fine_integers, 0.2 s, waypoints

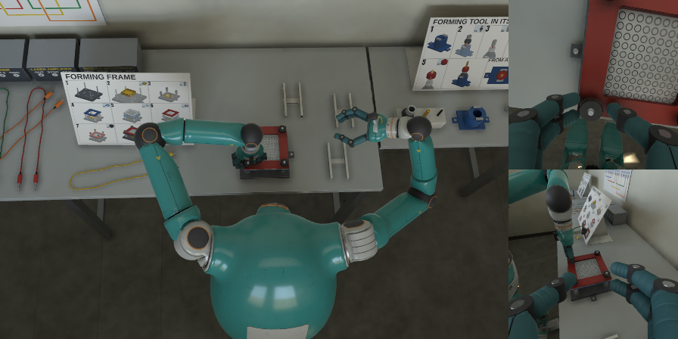R 399 -217 322, 23 86 -45, 97 -24 4, 40, tips 0 -29 146, 12 28 146, -12 28 146. L 369 62 102, -1 0 -100, 10 -100 0, 31, tips 0 25 146, 12 -24 147, -12 -24 147. Base. Camera -236 134 1784, 32 -5 -94, -4 -100 4
39939,-21652,32166,-17525,-14133,-11167,4038,0,-2939,14583,1151,2827,14615,-1151,2790,14627,36868,6241,10244,-31360,-1529,191,3149,0,2480,14574,1151,-2362,14659,-1151,-2396,14693,0,0,0

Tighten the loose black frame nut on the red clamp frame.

39936,-21658,32146,-17527,-14131,-11165,4030,0,-2916,14578,1152,2768,14616,-1151,2807,14626,36973,6261,10256,-29955,-9417,153,3190,0,2484,14568,1151,-2383,14656,-1151,-2360,14688,0,-10,-1
